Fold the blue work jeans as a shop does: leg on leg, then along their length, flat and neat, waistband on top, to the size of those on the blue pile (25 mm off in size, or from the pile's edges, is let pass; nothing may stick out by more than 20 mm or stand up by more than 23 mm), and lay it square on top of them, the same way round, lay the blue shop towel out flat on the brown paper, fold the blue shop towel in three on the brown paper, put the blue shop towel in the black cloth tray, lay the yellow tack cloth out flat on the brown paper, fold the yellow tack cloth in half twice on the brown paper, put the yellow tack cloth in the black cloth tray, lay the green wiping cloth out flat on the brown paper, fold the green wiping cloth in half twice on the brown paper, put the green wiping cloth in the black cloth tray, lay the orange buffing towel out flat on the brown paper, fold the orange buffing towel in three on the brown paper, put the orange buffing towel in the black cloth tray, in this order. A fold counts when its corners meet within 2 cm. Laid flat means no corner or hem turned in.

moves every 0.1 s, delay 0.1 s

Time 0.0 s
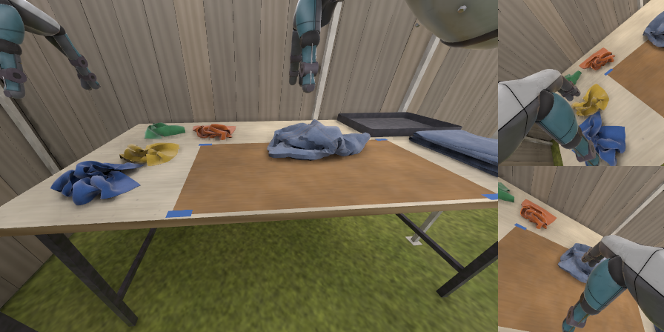C531 R526507350500600500510500599119t521487652i530630654m506630655e615517300 L400509350500600500490500401119t521514652i530370654m506370654e343545280 E506531

hold
R500498500 L500498500
R500495499e500495499 L500495499e500495499
R500490499e499491498 L500490499e500491498
R500485498e499487497 L500485498e501487497
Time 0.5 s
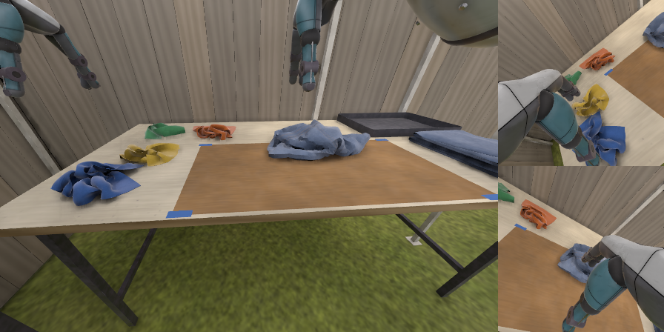C531 R526507350500600500510500599119t521487652i530630654m506630655e615517300 L400509350500600500490500401119t521514652i530370654m506370654e343545281 E506531

R500483498e498485496 L500483498e501484497
R500480499501500500500e498483496 L500480499e502481498
R500477500e496481497 L500477500e504480500
R500473500e495478497 L500473500501500500500e504477501
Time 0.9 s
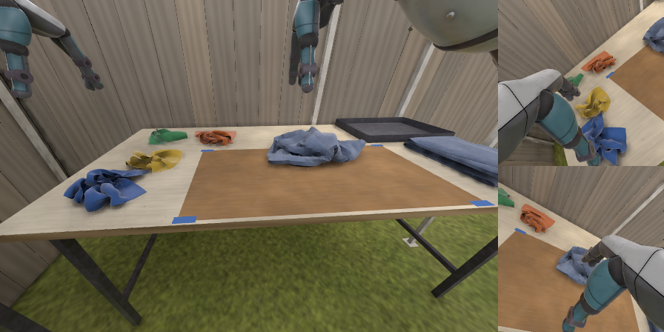C531 R526507353500600501511499599119t521487652i530630654m506630655e615520302 L400509352500600500490500401119t521514652i530370654m506370654e344547283 E506531

R500478500e496482497 L500478500e503481500
R500481500e497484497 L500482500e502482499
R500485500e498485497 L500485501e501484497
R500484500e498485497 L500483500e502483498
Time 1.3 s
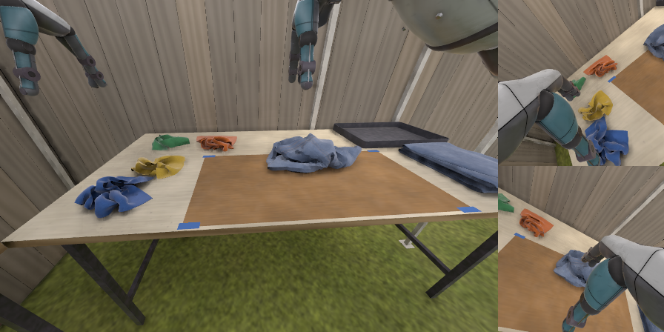C531 R526506356500600501511499599119t521487652i530630654m506630655e613520303 L400509355500600500490501401119t521514652i530370654m506370654e346547286 E506531

R499480500e497482497 L500480500e502481498
R500479500e497481497 L500479500e502479498
R500479500e498481497 L500479500e502479498
R500479501e498480497 L500478500e502479498
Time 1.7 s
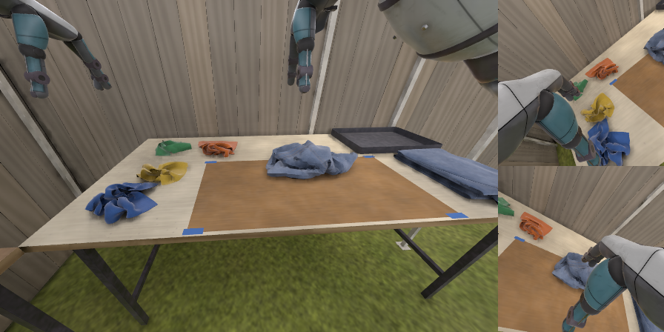C531 R527508359500600501510499599119t521487652i530630654m506630655e612523305 L401510358500600500490500401119t521514652i530370654m506370654e347549289 E506531

R500479501e498480497 L500478500e502479498
R500478500e498480497 L500479500e502479499
R500479500e498481497 L500480500e502480499
R500480500e498481498 L500479500e502479499
